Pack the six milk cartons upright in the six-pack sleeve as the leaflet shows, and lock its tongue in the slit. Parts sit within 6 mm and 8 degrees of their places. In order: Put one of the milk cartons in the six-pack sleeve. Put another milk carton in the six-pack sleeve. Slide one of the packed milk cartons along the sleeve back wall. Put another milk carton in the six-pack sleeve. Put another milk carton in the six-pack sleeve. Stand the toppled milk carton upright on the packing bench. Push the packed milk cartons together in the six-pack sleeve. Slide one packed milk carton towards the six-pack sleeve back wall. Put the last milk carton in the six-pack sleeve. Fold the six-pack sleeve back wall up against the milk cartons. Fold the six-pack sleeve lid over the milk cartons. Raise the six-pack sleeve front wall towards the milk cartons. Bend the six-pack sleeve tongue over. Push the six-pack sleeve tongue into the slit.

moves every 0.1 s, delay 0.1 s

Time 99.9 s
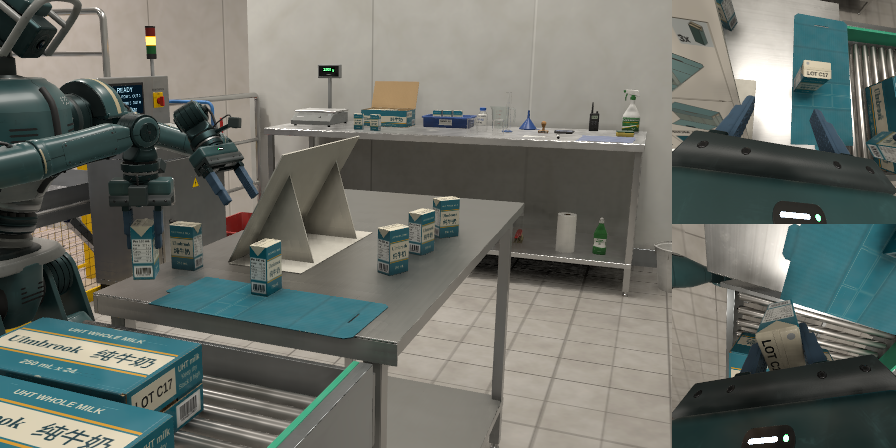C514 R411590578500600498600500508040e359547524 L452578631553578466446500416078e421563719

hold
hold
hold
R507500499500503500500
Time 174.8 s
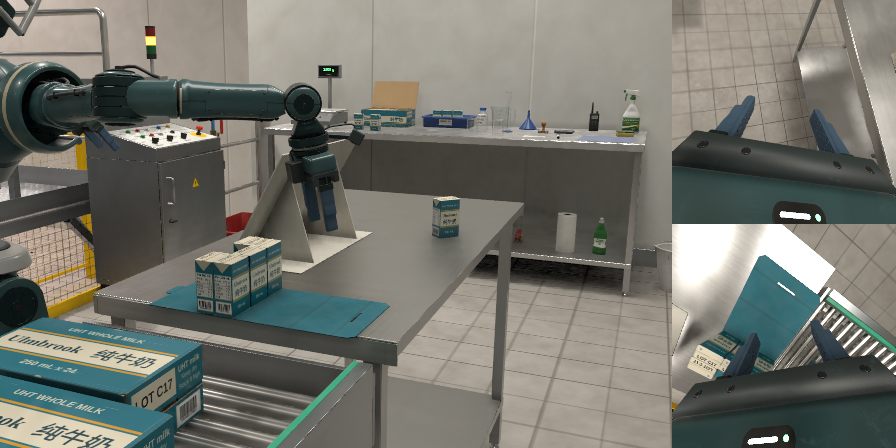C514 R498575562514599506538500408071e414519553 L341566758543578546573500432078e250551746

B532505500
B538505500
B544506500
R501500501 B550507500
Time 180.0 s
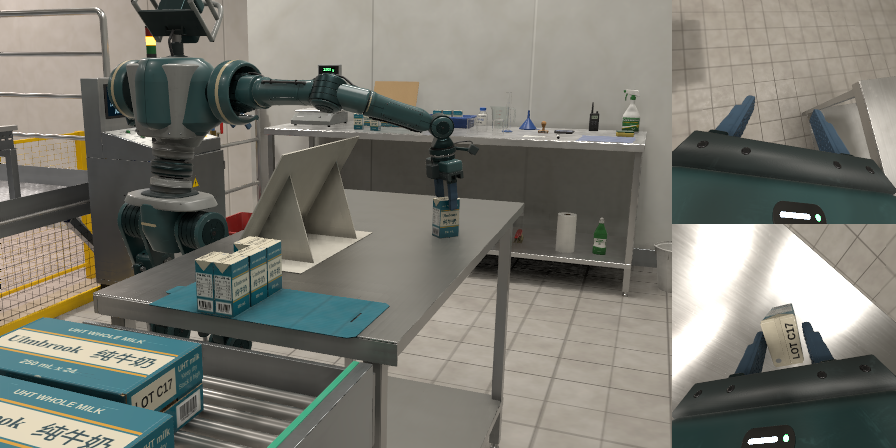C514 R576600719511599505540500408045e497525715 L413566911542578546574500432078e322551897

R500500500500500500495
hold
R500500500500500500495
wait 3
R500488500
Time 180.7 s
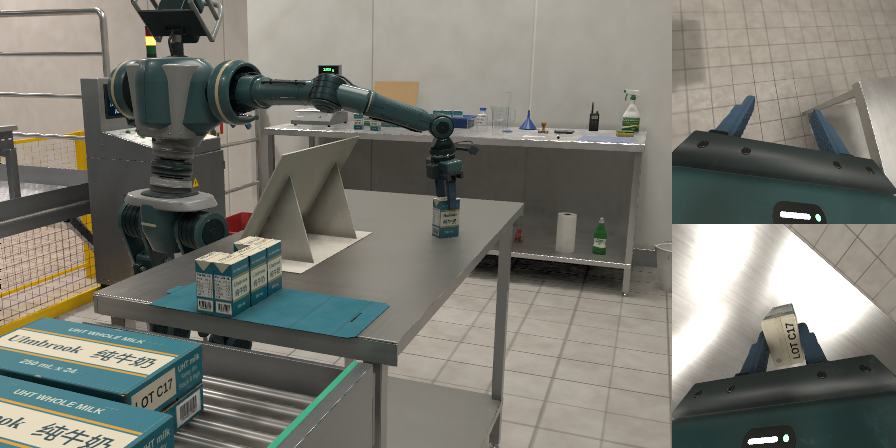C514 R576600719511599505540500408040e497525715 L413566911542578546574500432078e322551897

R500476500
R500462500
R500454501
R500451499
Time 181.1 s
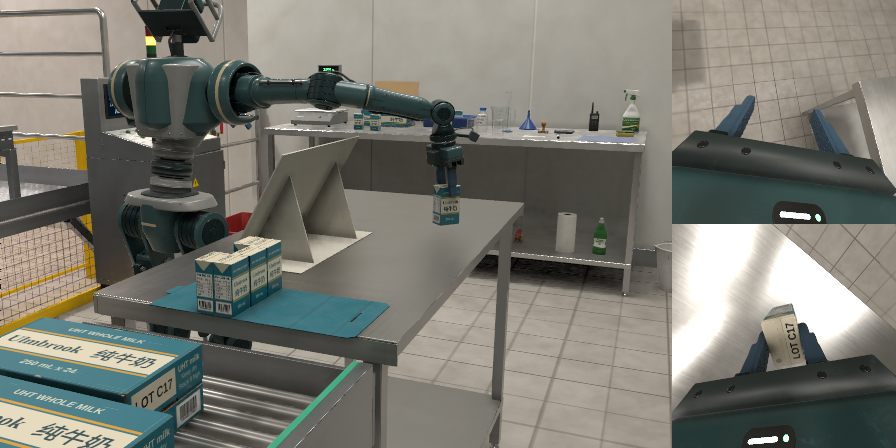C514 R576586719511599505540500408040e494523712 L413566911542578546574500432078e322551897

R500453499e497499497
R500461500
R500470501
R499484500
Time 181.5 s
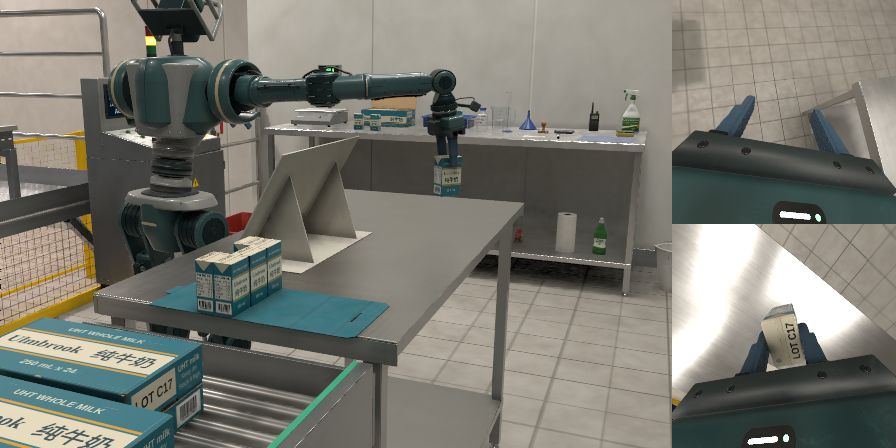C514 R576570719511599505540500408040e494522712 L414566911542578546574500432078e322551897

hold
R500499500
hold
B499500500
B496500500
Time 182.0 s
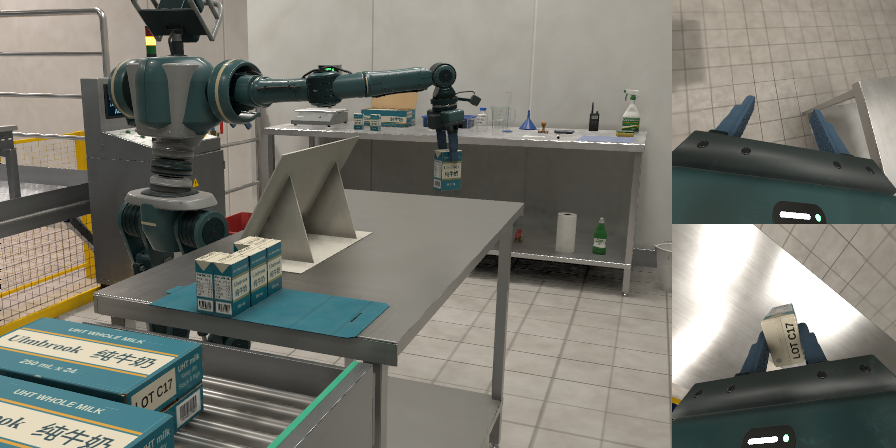C514 R576568719511599505540500408040e494522712 L414566911542578546574500432078e322551897

B491499500
B485497500
B478496500
B471496500
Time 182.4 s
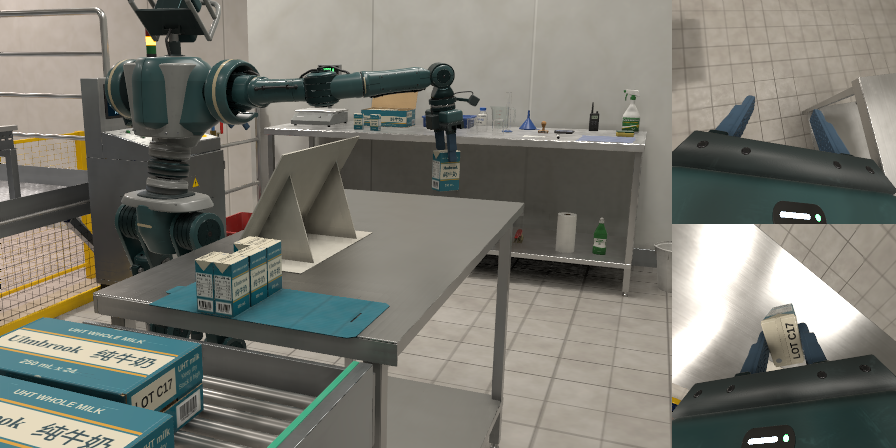C514 R574568714511599505540500408040e492522706 L411566906542578546574500432078e319551892

B465495500
B459494500
B454494500
B449493500
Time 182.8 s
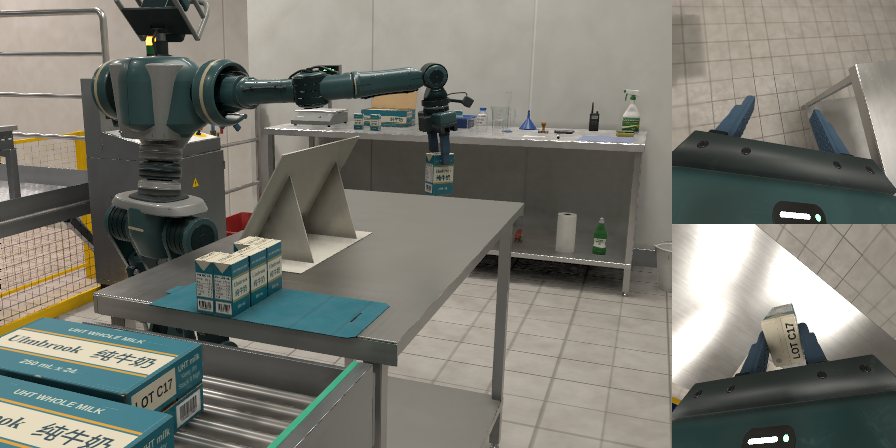C514 R566568699511599505540500408040e484522691 L404566891542578546574500432078e312551877

B445492500
B441491500
B437491500
B433491500
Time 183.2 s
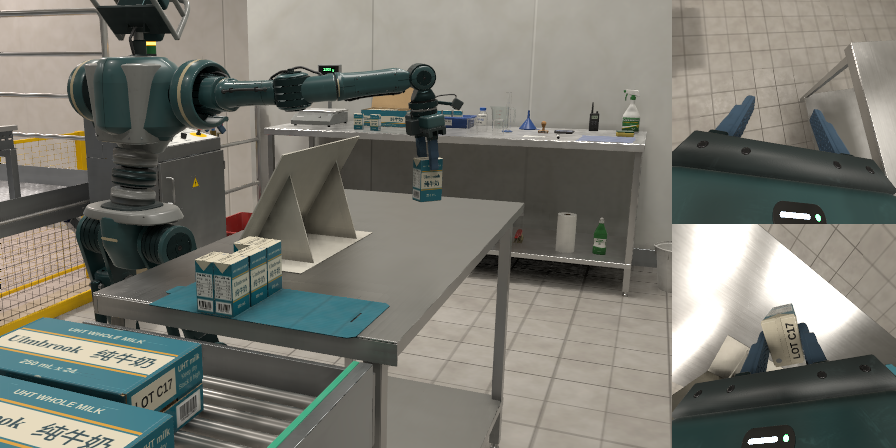C514 R556568676511599505540500408040e473522668 L393566868542578546574500432078e301551854

B431490500
B429489500
B427489500
B426490500
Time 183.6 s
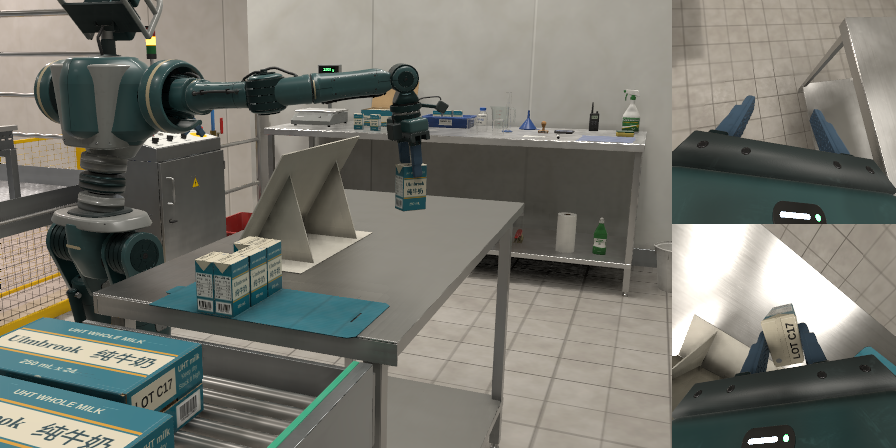C514 R543568648511599505540500408040e460522641 L380566840542578546574500432078e288551826

B426490501
B426489501
B427489500
B429490500
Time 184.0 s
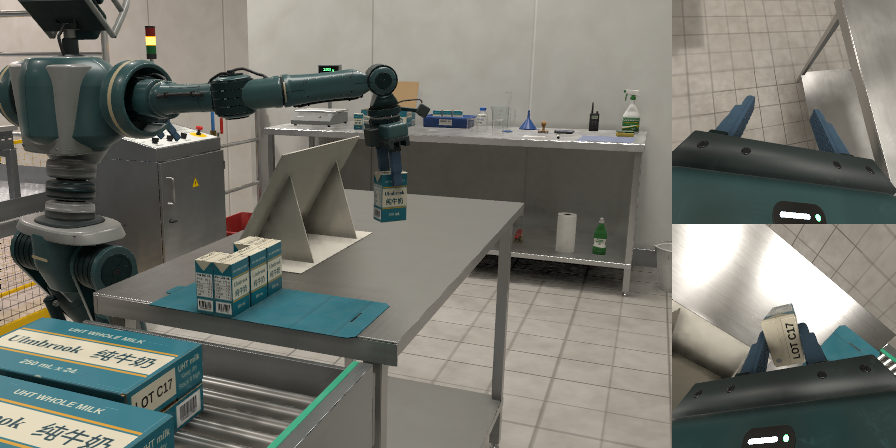C514 R530568623511599505540500408040e450522620 L367566815542578546574500432078e277551805

B431490500
B433490500
B436491500
B440492500
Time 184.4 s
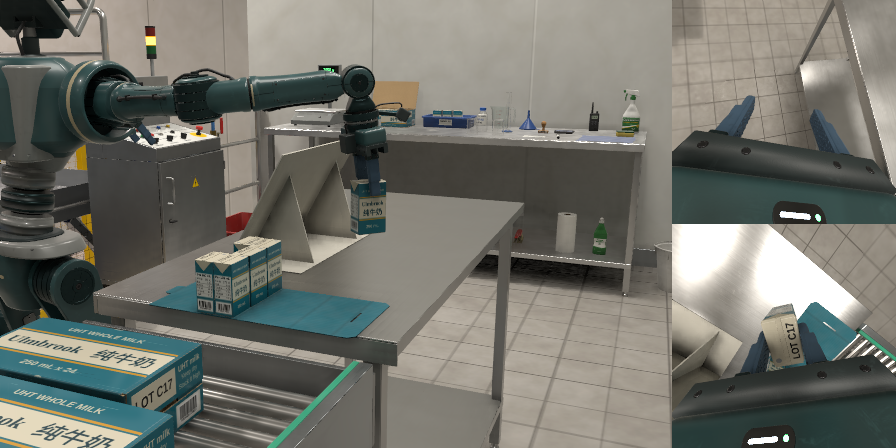C514 R516568594511599505540500408040e434522586 L353566786542578546574500432078e262551771

B444492500
B448493500
B453493500
B459494500
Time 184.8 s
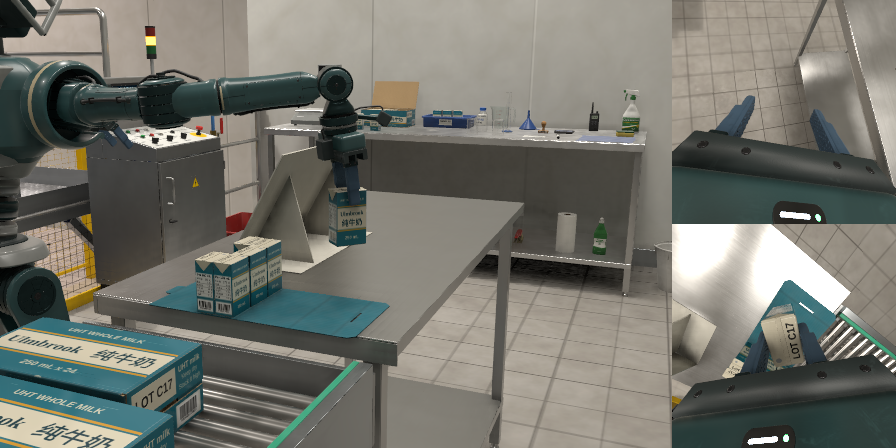C514 R507568575511599505540500408040e426522570 L344566767542578546574500432078e254551756

B465495500
B471496500
B477497500
B483497500
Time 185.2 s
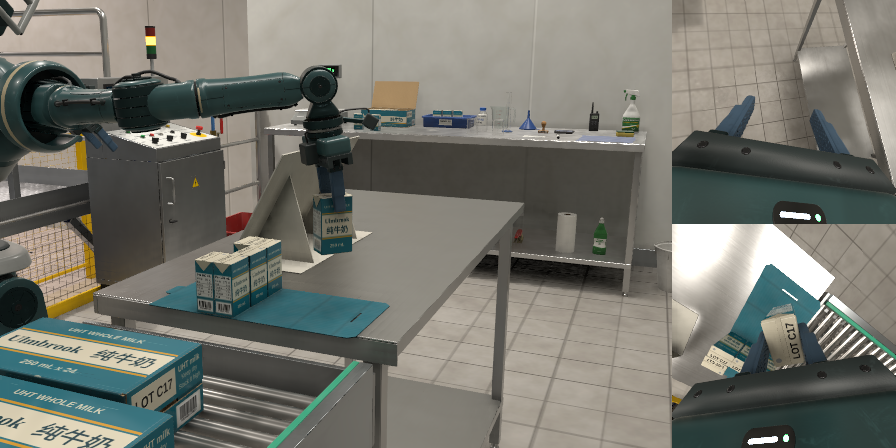C514 R501568562511599505540500408040e420522556 L338566754542578546574500432078e247551741

B490498500
hold
hold
hold
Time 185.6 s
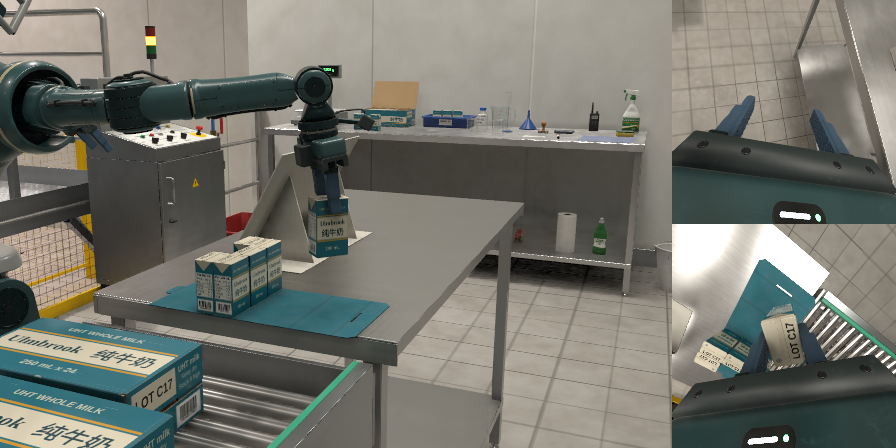C514 R500568559511599505540500408040e418522552 L337566751542578546574500432078e245551737

hold
hold
R495499503500498500500
R489499508500496500500
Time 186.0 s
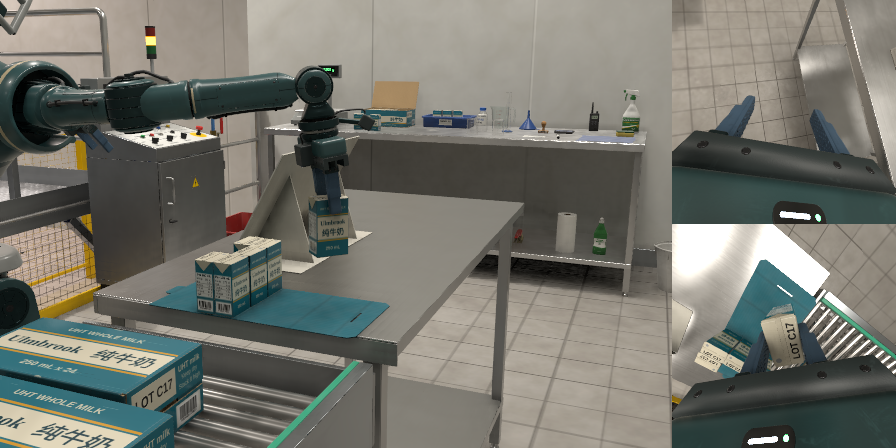C514 R500568559511599505540500408040e418522552 L337566751542578546574500432078e245551737

R481499511500494500500
R475499514500492500500
R469499518500490500500
R464498522501488500500
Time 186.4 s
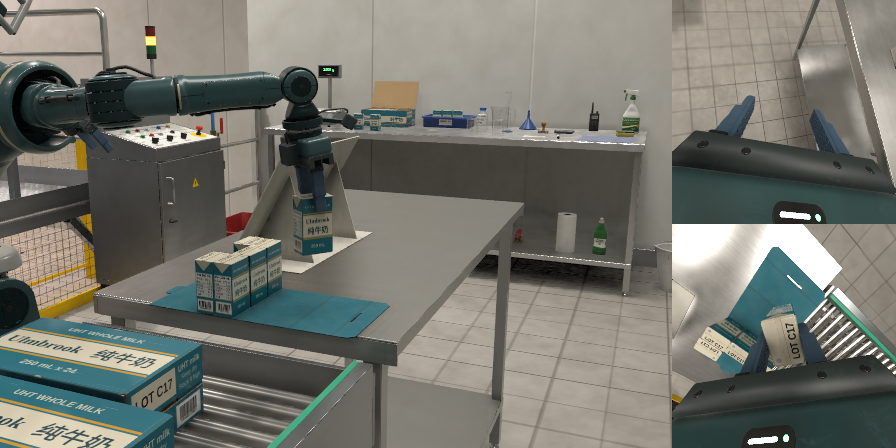C514 R491568564511599506549500413040e412520546 L337566751542578546574500432078e245551737

R459498525501487501500e475497482
R457498527500486501500
R457499528500485501500
R457499528500485500500e479498487
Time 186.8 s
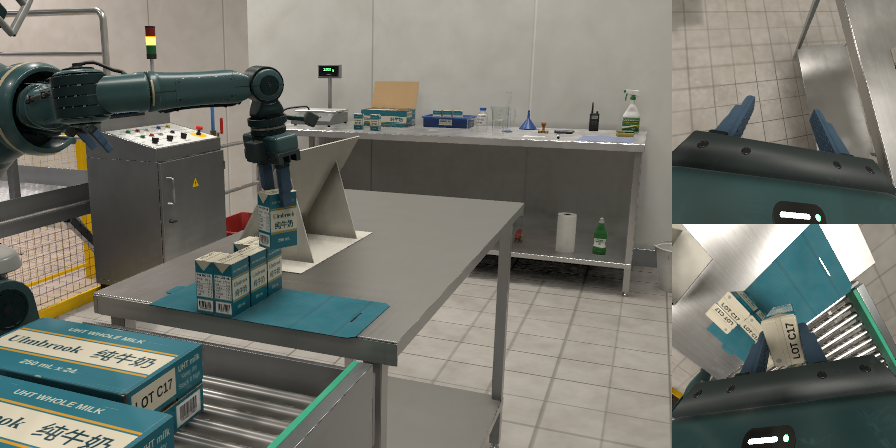C514 R472568576509599508567500426040e399517536 L337566751542578546574500432078e245552737

R456499528501485500500
R456498528501485501500
R456499527500485501500e485501494
R457498527500485500500
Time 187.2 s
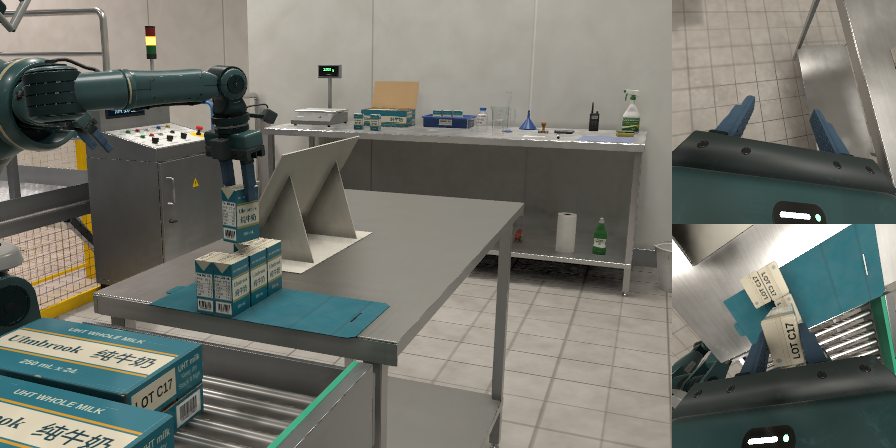C514 R455568586507599510580500440040e393517533 L337566751542578546574500432078e245550737

R458500526500485500500
R462505523500487500500
R475522515500492501500e496503498
R490537506500496501500
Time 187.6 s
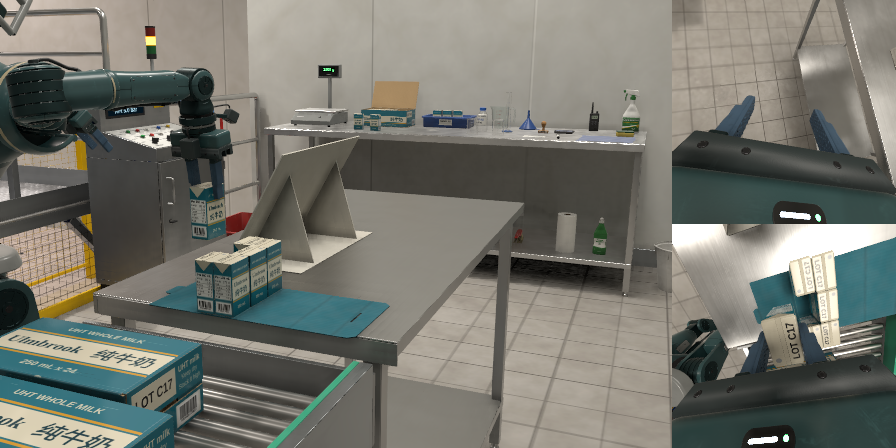C514 R437572597505599511591500458040e387517530 L337566751542578546574500432078e245552737

R500543501
R501541499
R501536499e507504502
R501530500
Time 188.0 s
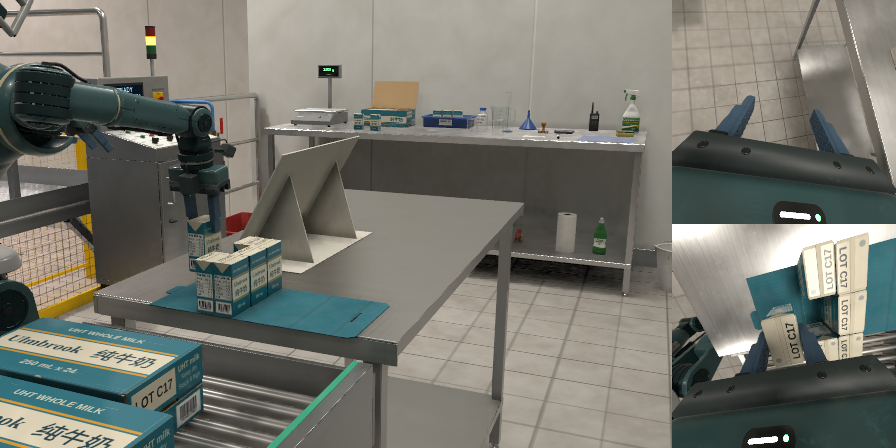C514 R437590597504599511591500459040e390518531 L337566751542578546574500432078e245552737

R501522500
R501516499
R500508499
hold
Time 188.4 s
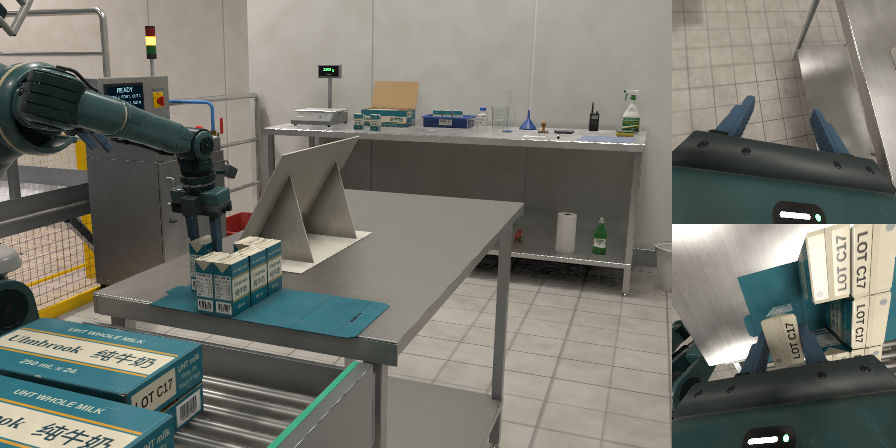C514 R437597597505599511591500459040e392519532 L337566751542578546574500432078e245552737

hold
hold
R502499500
R503499499
R504499498
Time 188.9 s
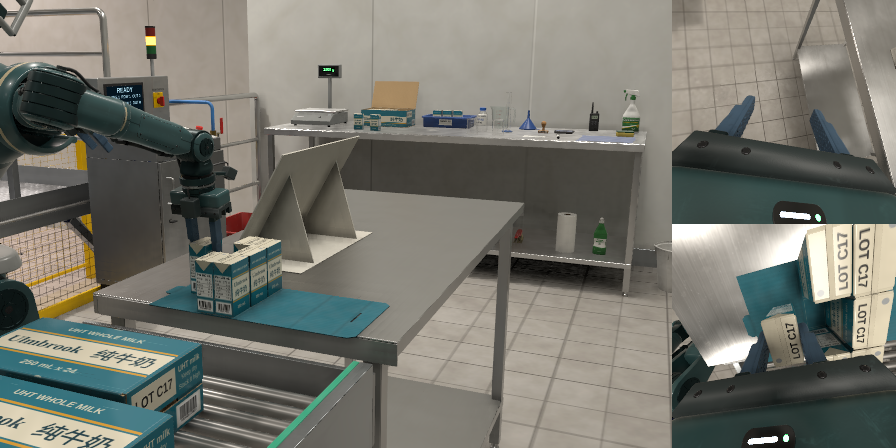C514 R438597597505599511591500459040e392519533 L337566751542578546574500432078e245552737

R505499498
R506499498
R506499498
R504499498
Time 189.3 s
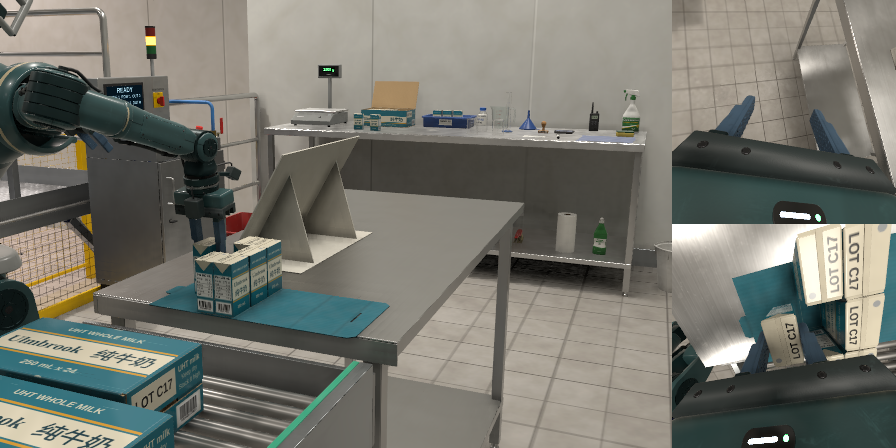C514 R440597596505599511591500459040e393519533 L337566751542578546574500432078e245552737

R503500499
hold
hold
hold
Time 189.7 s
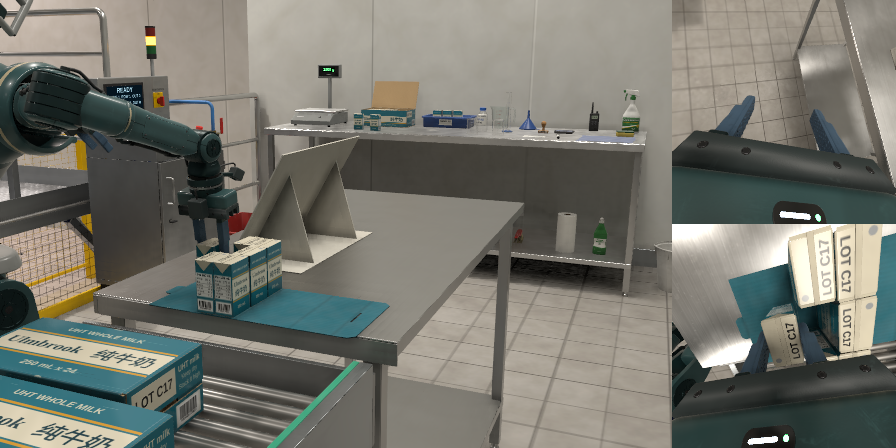C514 R441598595505599511591500459040e393519533 L337566751542578546574500432078e245552737

R500499500
R501499499
R503499499
R504499498
R505499498
R505499497
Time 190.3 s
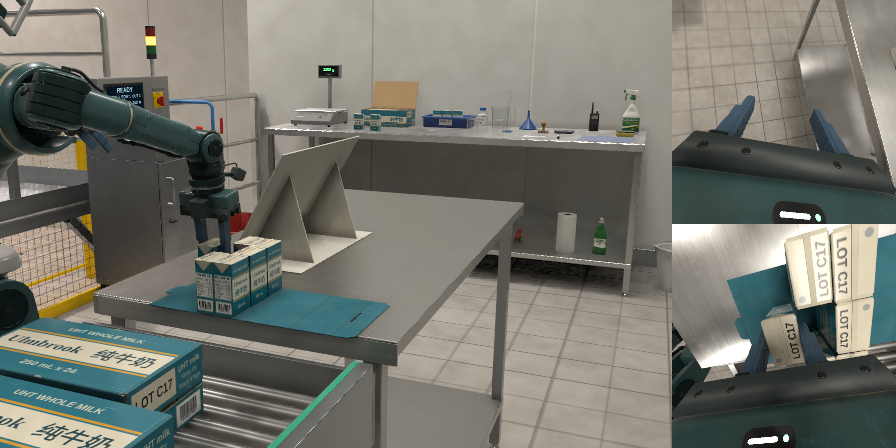C514 R442598595505599511591500459040e394519533 L337566751542578546574500432078e245552737

R505500497
R505500497
R505500498
R505499498
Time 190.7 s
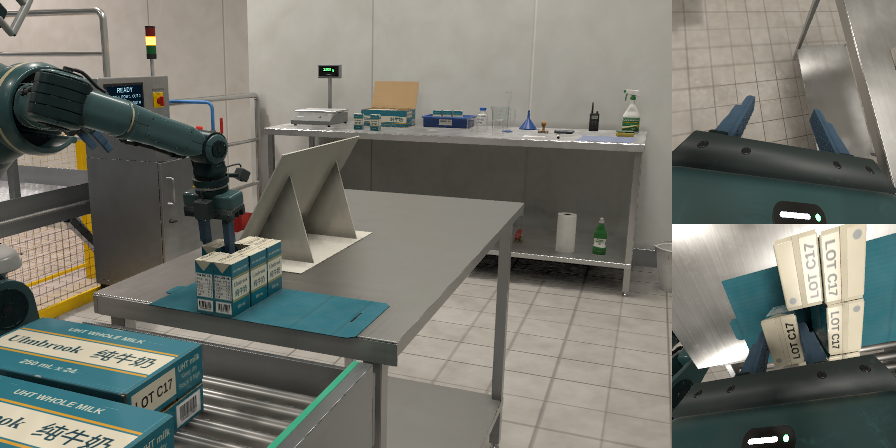C514 R444598594505599511591500459040e394519533 L337566751542578546574500432078e245552737

R505499497
R505500497
R504502498
R503503499e501504499
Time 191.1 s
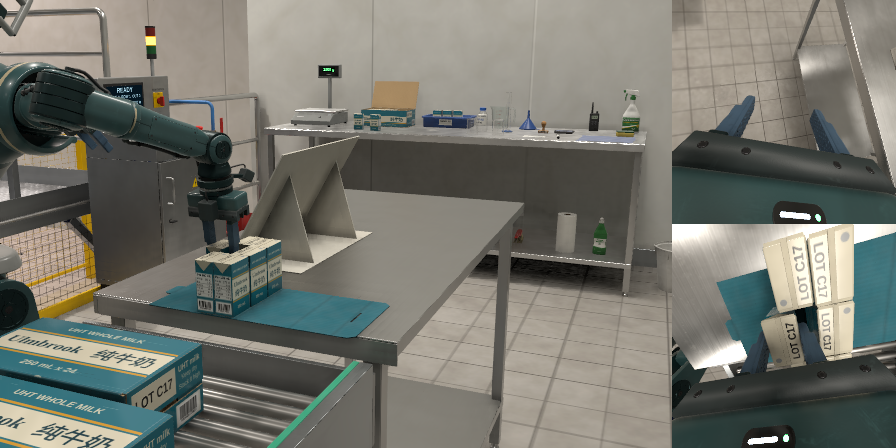C514 R447598593505599511591500459040e395519534 L337566751542578546574500432078e245552737

R501503499
R500503500
R499503500
R500499500
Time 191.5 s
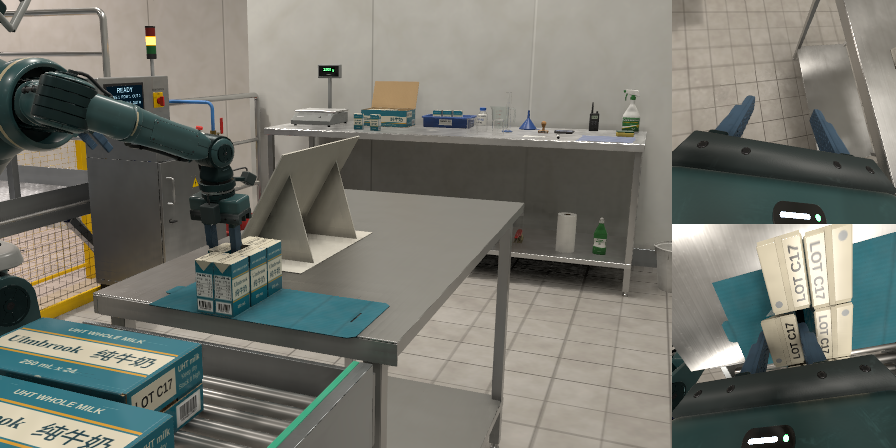C514 R447599592505599511591500459040e395520534 L337566751542578546574500432078e245550737

hold
hold
hold
hold
hold
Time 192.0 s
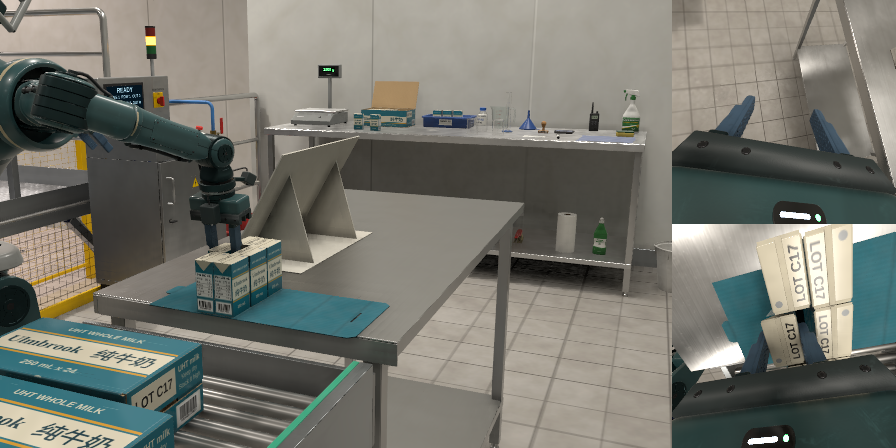C514 R447599592505599511591500459040e395520534 L337566751542578546574500432078e245550737

R500500501500500500514
R500500501500500500506
hold
hold
R500500500500500500495
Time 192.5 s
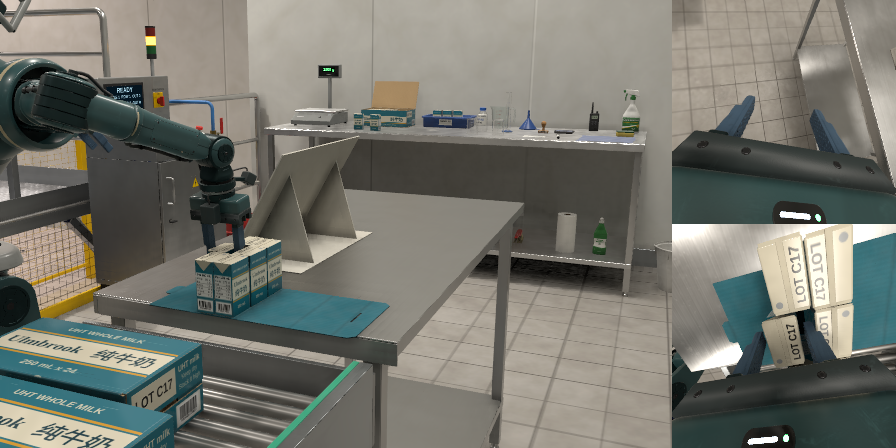C514 R447599593505599511591500459054e396520534 L337566751542578546574500432078e245550737

hold
R500500500500500500497
hold
hold
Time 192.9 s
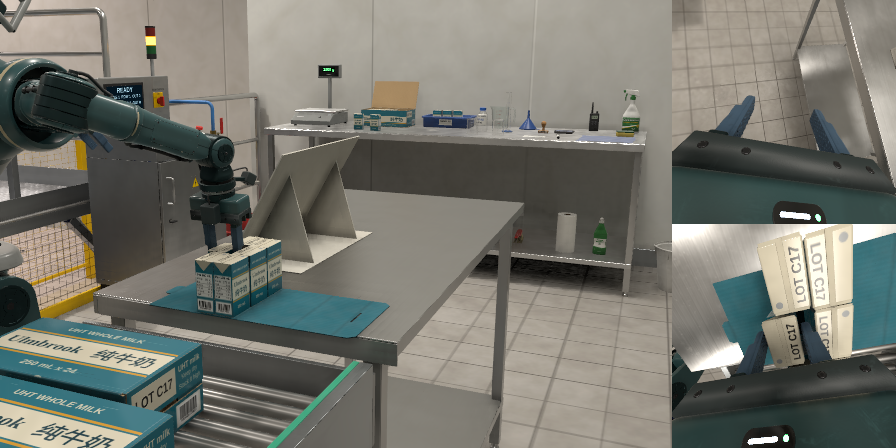C514 R447599593505599511591500459046e396520534 L337566751542578546574500432078e245550737

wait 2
R499498500
R499495499
R499491499
R500489499
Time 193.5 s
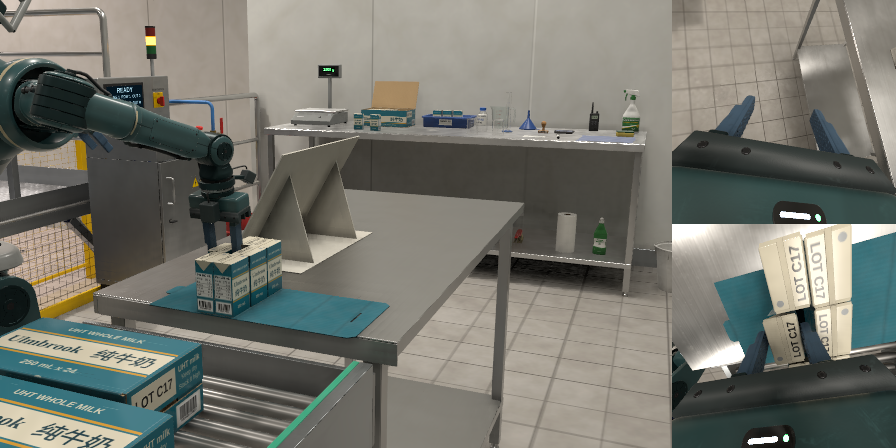C514 R447597592505599511591500459046e395520533 L337566751542578546574500432078e245550737

R500487498
R500485498500500500505
R500486498
R501488498499500500522
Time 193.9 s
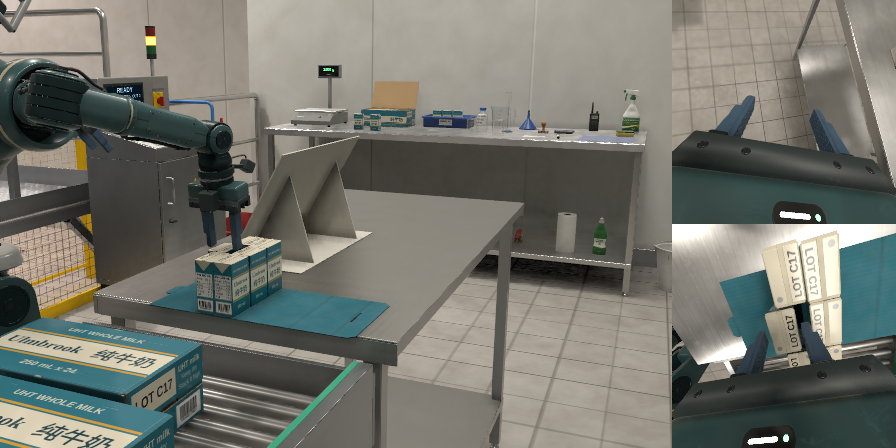C514 R447592592505599511591500459051e393519533 L337566751542578546574500432078e245550737

R504493497497500501500
R508497496496500502529
R510499496495500503500
R510499495495500502526
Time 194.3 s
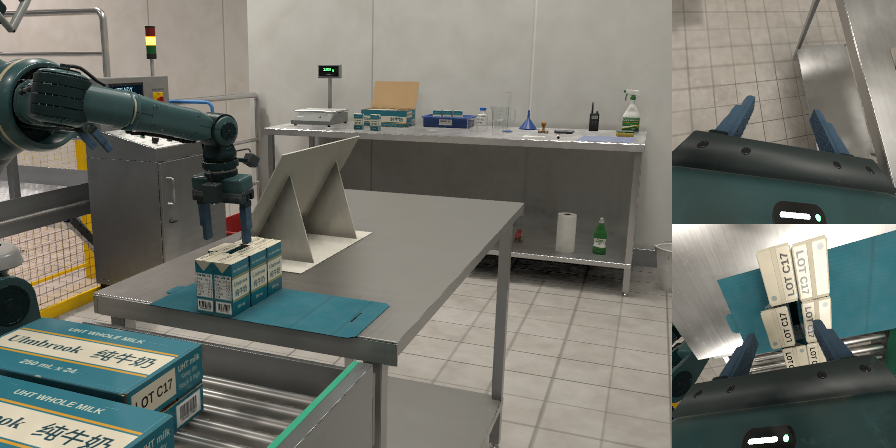C514 R449589590503600507591500459082e394518534 L337566751542578546574500432078e245550737

R509498495496500502500
R507498496496500502514
R505499497497500501500
R504500498498500501500
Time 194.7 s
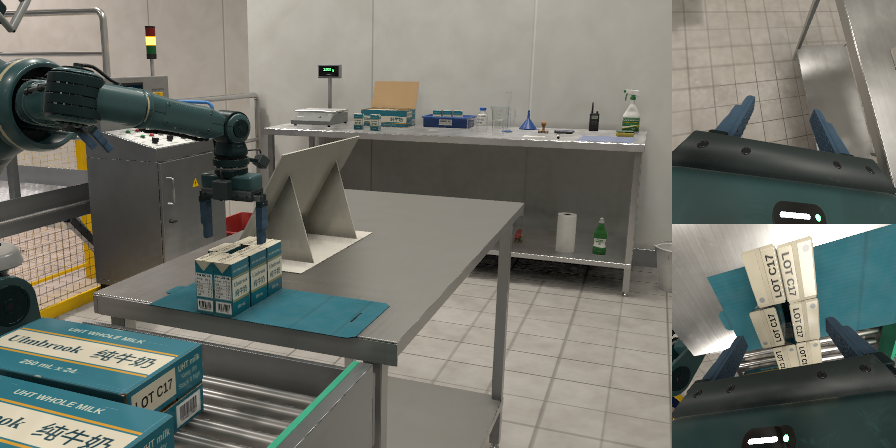C514 R453589589500600500591500459110e399518536 L337566751542578546574500432078e245550737

R503500499
R501500500499499500500
hold
hold
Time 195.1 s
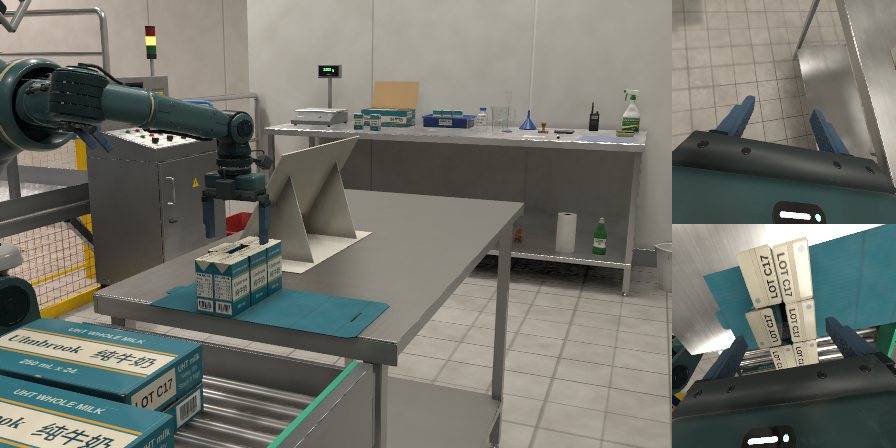C514 R454589588499600499591500460110e400518537 L337566751542578546574500432078e245550737

R500504499
R500509499
R500515500e502504501
R499519500500501500500
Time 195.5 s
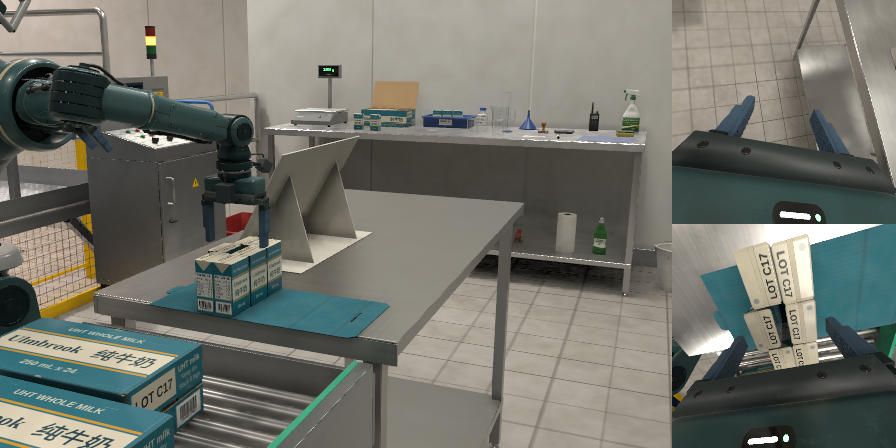C514 R454591588500600499591500460110e401518537 L337566751542578546574500432078e245550737

R500521500
R500521500
R500522500
R500522500
